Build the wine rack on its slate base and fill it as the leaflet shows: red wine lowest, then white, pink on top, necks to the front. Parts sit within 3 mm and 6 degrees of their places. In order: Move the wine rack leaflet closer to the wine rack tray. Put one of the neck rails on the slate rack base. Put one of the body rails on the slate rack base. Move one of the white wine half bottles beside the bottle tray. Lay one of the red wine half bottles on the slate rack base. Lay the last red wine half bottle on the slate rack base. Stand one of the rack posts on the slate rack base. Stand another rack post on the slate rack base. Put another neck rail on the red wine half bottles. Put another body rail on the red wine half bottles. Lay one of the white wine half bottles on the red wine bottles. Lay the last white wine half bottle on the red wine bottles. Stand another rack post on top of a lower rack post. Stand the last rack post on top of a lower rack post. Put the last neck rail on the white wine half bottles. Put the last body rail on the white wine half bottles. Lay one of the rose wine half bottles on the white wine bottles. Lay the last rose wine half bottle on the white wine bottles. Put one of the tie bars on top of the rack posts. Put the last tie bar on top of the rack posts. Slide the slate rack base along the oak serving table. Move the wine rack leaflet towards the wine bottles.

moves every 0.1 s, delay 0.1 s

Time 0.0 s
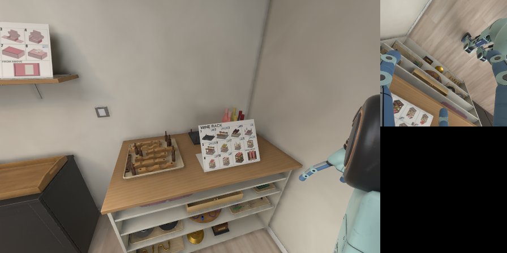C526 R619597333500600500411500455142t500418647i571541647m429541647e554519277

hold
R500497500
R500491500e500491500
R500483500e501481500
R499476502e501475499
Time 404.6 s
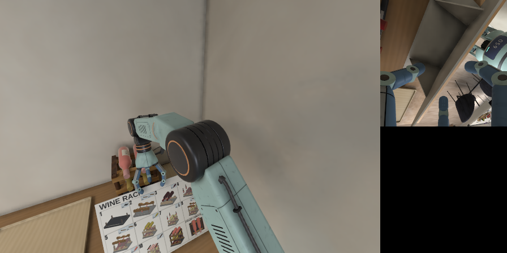C526 R458618357513595473542470414073t500458646i540523647m460523647e504540309

R498493505
hold
hold
hold
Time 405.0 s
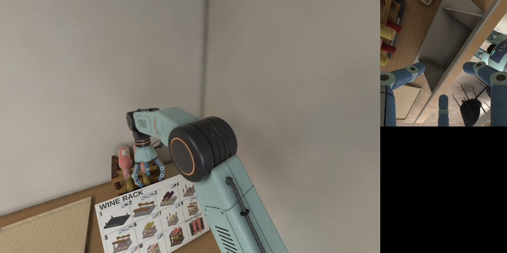C526 R457614360510597478542476413071t500457646i538522647m462522647e506538307

hold
R500495500501501500500t500493500i505503500m495503500
R502488499502503500500t500481500i515509500m485509500
R508478497503505501500t500471500i525515500m475515500
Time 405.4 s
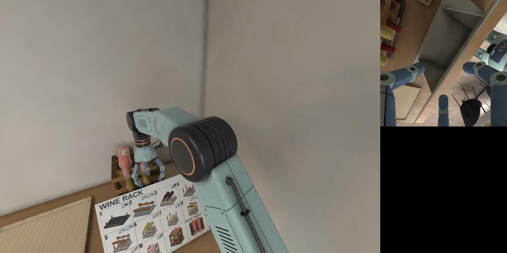C526 R457613359510597478542476412072t500456646i538522647m462522647e506538307

R515470496504508501500t500468500i526515500m474515500
R525466494505510501500t500477499i521512499m479512499
R534465491506511501500t500489500
R542468489507511501500t500497500
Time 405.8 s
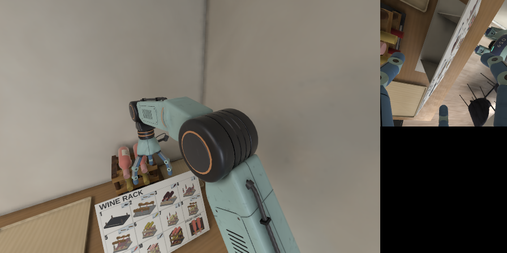C526 R462604358507598483534481408132t500424647i563537647m437536647e513531301

R546474487506511501500
R549480487505510501500
R550486488505509501500
R551490487505509500500
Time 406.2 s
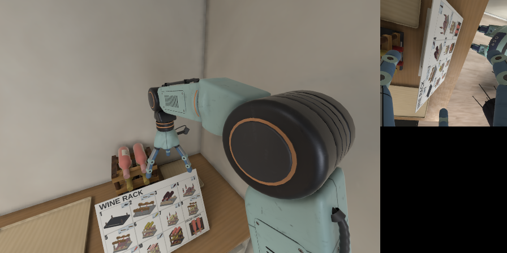C526 R483590353502600492517492402142t500418647i571541646m429541646e528520285

R548493486504508500500
R540496488503506500500
R532498491502505500500
R521499495501503499500
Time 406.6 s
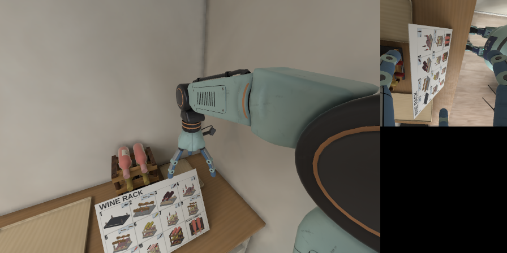C526 R503587348499600499505499400142t500418647i571541646m429541646e539516270

R512499497501502499500
R505500499
hold
R500500500
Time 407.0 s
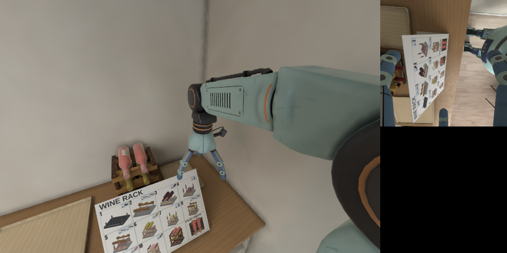C526 R509587346500600500501500400142t500418647i571541646m429541646e541516265

hold
hold
hold
hold
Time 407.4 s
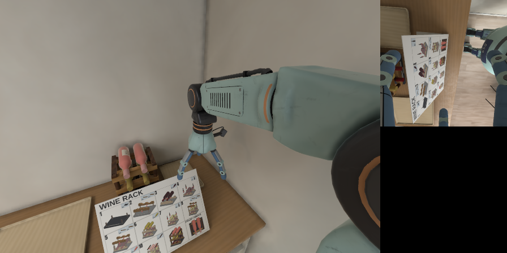C526 R509587346500600500501500400142t500418647i571541646m429541646e541516265

hold
hold
hold
hold
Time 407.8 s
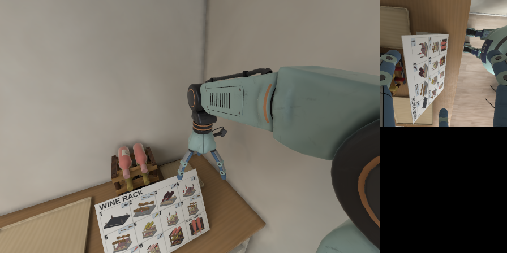C526 R509587346500600500501500400142t500418647i571541646m429541646e541516265

done
